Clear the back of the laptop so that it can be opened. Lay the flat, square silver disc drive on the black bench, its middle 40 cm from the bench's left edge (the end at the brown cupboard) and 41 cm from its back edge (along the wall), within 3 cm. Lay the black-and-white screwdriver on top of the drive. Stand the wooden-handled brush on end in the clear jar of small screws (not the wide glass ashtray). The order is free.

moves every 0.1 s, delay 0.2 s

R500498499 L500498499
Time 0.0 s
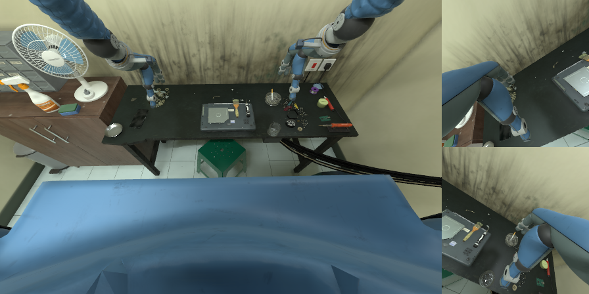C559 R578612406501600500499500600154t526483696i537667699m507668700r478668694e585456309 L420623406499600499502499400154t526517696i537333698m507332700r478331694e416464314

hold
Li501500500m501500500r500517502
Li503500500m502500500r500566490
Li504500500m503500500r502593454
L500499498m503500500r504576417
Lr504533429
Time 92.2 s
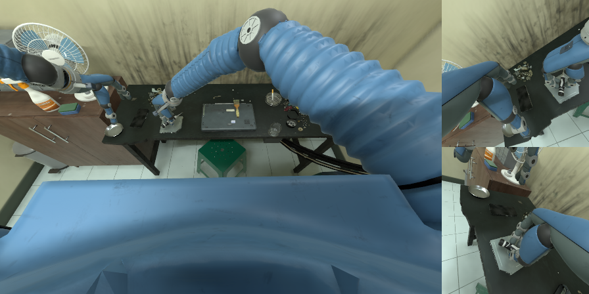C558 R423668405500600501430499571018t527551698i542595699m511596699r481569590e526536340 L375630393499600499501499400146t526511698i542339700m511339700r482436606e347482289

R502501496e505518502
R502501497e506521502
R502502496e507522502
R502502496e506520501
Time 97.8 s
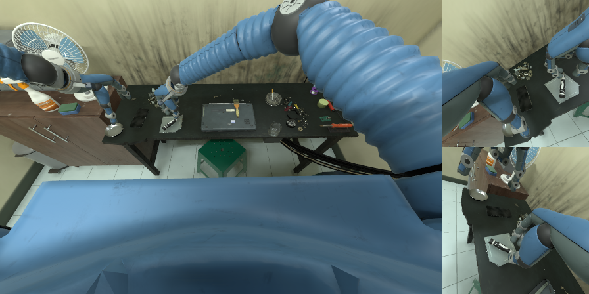C558 R432655406501600502427500568033t527545698i542604699m511604699r481564606e543530347 L375630392499600499501499400146t526511698i542339700m511339700r482436606e347482289

hold
Ri500501500
Rt499493502i499510503m500495496
Rt499475504i496527504m498476478
Rt500455502i492547502m498465448
Rt501451497i488547496m500473439
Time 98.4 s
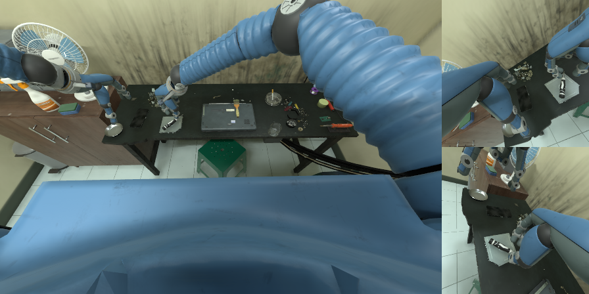C558 R432655406501600501427500568039t526541699i541611702m511600696r481564606e544530347 L375630392499600499501499400146t526511698i542339700m511339700r482436606e347482289

Rm502491454
Rt500480496i493514495m502499478
Rt500491498m501500492
Rm500502493
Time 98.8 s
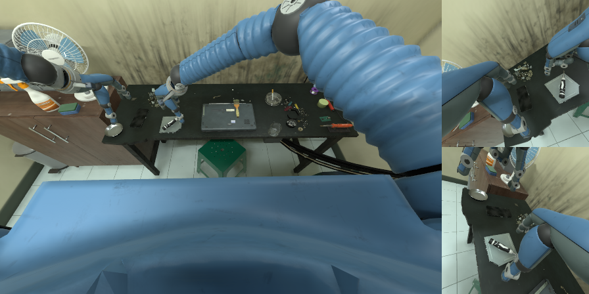C558 R432655406501600502427500568101t526489698i529663699m510568628r481564606e544530347 L375630392499600499501499400146t526511698i542339700m511339700r482436606e347482289

hold
R502498498t500506502i500485502
R505498498500499500500t500512502i500480503
R509499499500498500500i500483501
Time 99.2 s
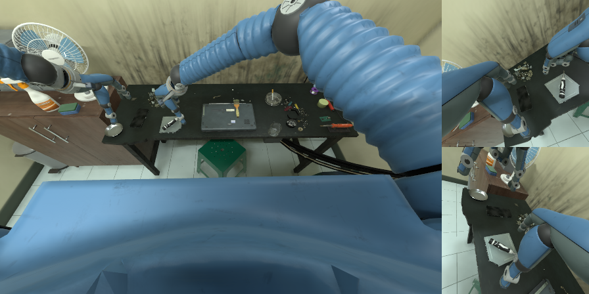C558 R432655406501600502427500568110t526482696i527666697m511570620r481564606e544530347 L375630392499600499501499400146t526511698i542339700m511339700r482436606e347482289

R514498500500497500500t500512500i500487500
R519498501500496500500t500510500i500489500
R523498502500495501500t500510499i500487500
R527499504500495501500t500511500i500488500e526513506
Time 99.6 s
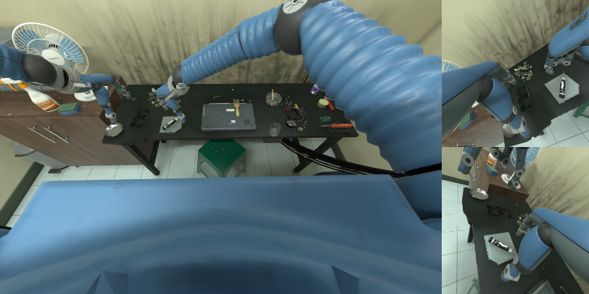C558 R435655407501600502425500566082t527498698i527642700m511570620r481564606e547529348 L375630392499600499501499400146t526511698i542339700m511339700r482436606e347482289

R530499505500494500500t500511500i500488500e529515506
R531500505500494500500t500512500i501488492e530518506
R531499505500494500500t500510500i502488486
R530499505499494500500t500510500i503489481
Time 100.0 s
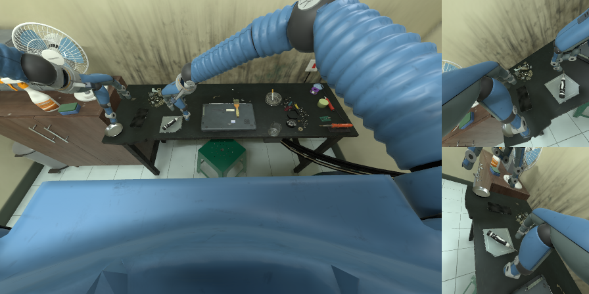C558 R443655408501600502421499561060t527512698i527625699m511570620r481564606e556530350 L375630392499600499501499400146t526511698i542339700m511339700r482436606e347482289

R530499504499494500500t500510497i503490487
R530498505499494500500t501511491i502490494
R532498504500494500500t502511485i501498499
R531497504500494500500t502510481i500496499
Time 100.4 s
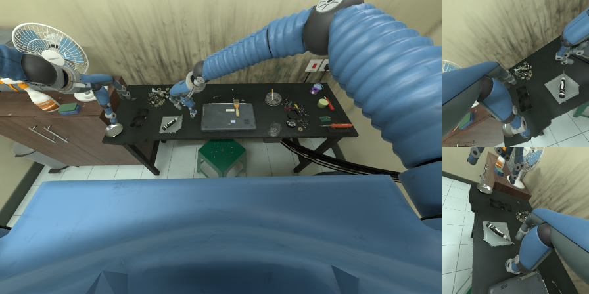C559 R451660407500600502416499554038t527526696i531609679m511570619r481564606e565537348 L373635388499600499502499400146t526511698i542339700m511339700r482436606e346487285

R530498504500494500500t501511487i500498500e529524500
R529498504499494500500t500509494e526528500
R529499504499494499500t500499503i500499500e524529499
R530498504499494500500t500498502i501496498m500500498r500500498e522525499
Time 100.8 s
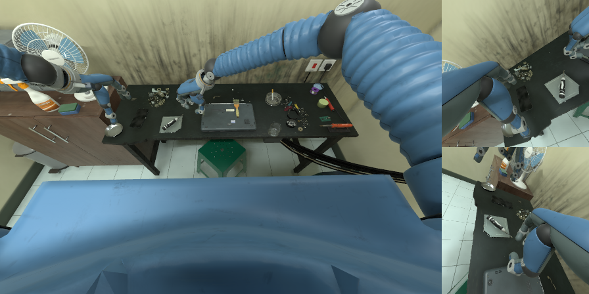C559 R461659409500600503412499548021t529541677i531605679m511570619r481564606e576541348 L373635388499600499502499400146t526511698i542339700m511339700r482436606e346487284

R529498504499494500500t500500499i500499500m500500501r500500501e522523497
R529497505500494500500m500500501r500500501e520522497
R529497506500494500500t500502498r500500501
R528497506500494500500t500505499
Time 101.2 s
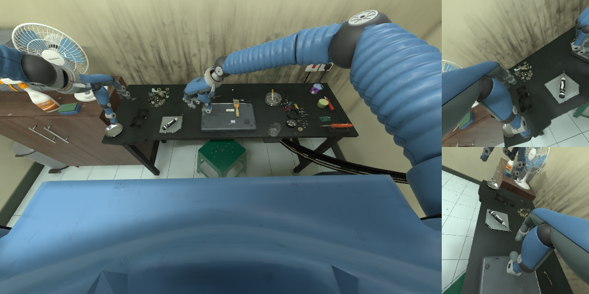C559 R470659411500600502409499542019t529541678i531603678m511570619r481564606e586546348 L373635388499600499502499400146t526511698i542339700m511339700r482436606e346487284

R529497506499494500500
R528498505499494500500
R528498506499494500500
R529499505499494499500
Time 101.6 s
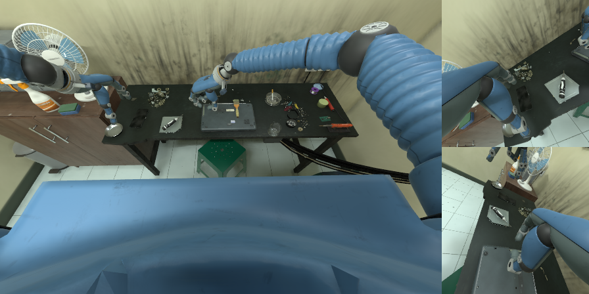C559 R479659414500600502406499535015t529546676i531603679m511570620r481564607e593550346 L373635388499600499502499400146t526511698i542339700m511339700r482436606e346487284

R529500505500494499500
R529499505500494500500e508518496
R529499505500495500500e508518496
R529498505499494500500e505517496
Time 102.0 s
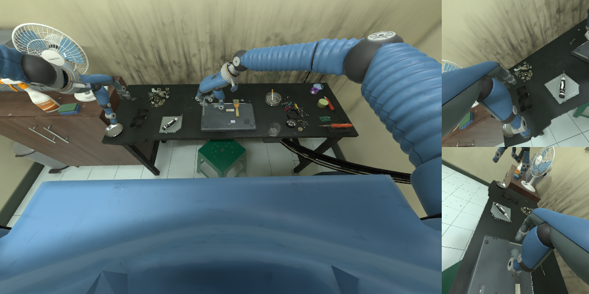C559 R488659416500600502404500528015t529546676i531603679m511570620r481564607e598554345 L373635388499600499502499400146t526511698i542339700m511339700r482436606e345487284

R529498505499494500500e503515497
R529499505499494499500e501512497
R530499505500494499500e501512498
R531498505500494499500
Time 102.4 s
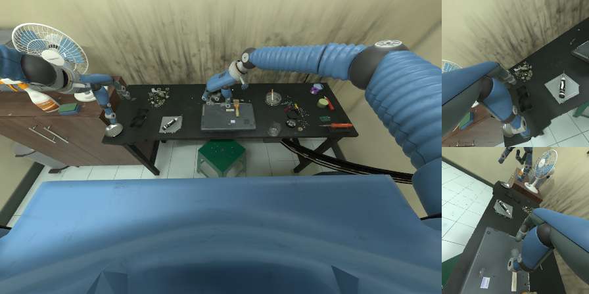C559 R497659418500600502402499521015t529546676i531603679m511570620r481564607e603557343 L373635388499600499502499400146t526511698i542339700m511339700r482436606e345487284

R530498504500494500500
R530499504499494500500
R529500505499494500500
R529499506500494499500
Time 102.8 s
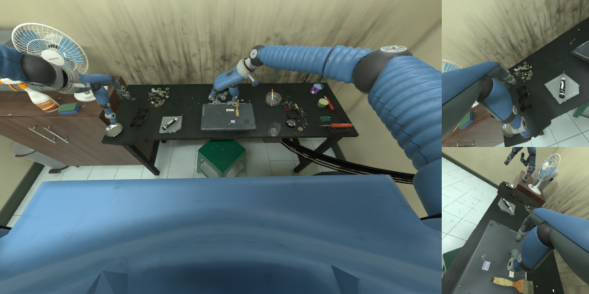C559 R507659420500600502401499513015t529546676i531603679m511570620r481564607e607559342 L372634388499600499502499400146t526511698i542339700m511339700r482436606e345487284

R529499506500494499500
R528500506500494499500
R526503505500495499500
R523509503500496499500
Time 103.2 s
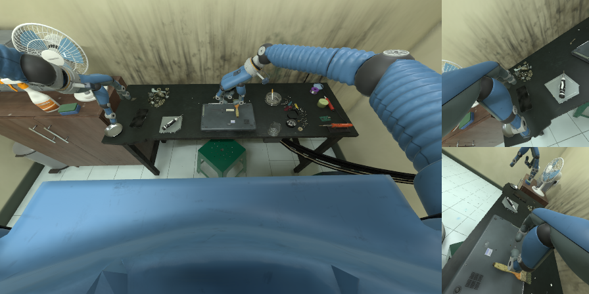C559 R516659422500600502400499506015t529546676i531603679m511570620r481564607e608561341 L372634388499600499502499400146t526511698i542339700m511339700r482436606e345487284

R519515501500497499500e486519501
R515519500500497499500e483521501
R511519500e481520502
R508518500500498499500e479515503
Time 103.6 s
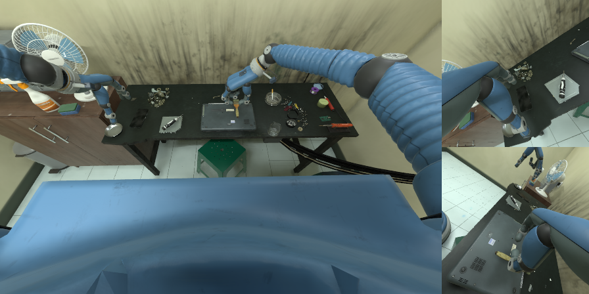C559 R523663424499600502400499501015t529546676i531603679m511570620r481564607e607565340 L372634388499600499502499400146t526511698i542339700m511339700r482436606e345487284

R506513501
R504509500
hold
hold
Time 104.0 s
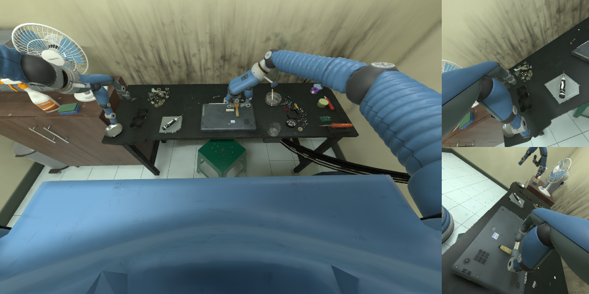C559 R526669424500600501400500499015t529546676i531603679m511570620r481564607e605568340 L372635388499600499502499400146t526511698i542339700m511339700r482436606e345487284

hold
hold
R501499498
hold
R501501497
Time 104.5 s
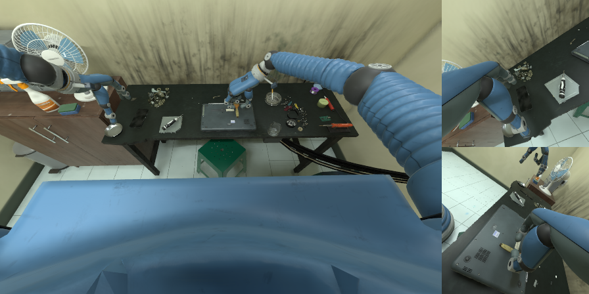C559 R526670425500600502400500499015t529546676i531603679m511570620r481564607e604568340 L372634388499600499502499400146t526511698i542339700m511339700r482436606e345487284

R501501497
R501502497
R501503497
R501504497
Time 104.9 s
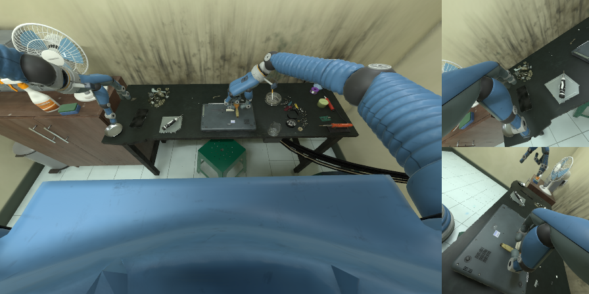C559 R526671424500600502400500499015t529546676i531603679m511570620r481564607e605568340 L372634388499600499502499400146t526511698i542339700m511339700r482436606e345487284

R500504497
R501503496
R501503496
R502504496
